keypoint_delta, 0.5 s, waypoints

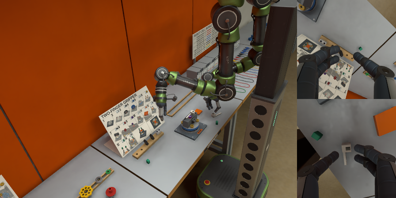R 359 1010 1308, 0 100 0, -52 0 85, 31, tips 0 -24 146, 12 24 147, -12 23 146. L -2 802 1012, 0 100 0, -16 0 -99, 27, tips 0 23 146, 12 -21 147, -12 -22 146. Base. Camera 1883, -6 56 83, 99 10 0

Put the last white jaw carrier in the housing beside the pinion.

R507517503497500505503500497t500500500i500500500m500500500 L500500500499500496500500504t500500500i500501500m500500500 B500500500
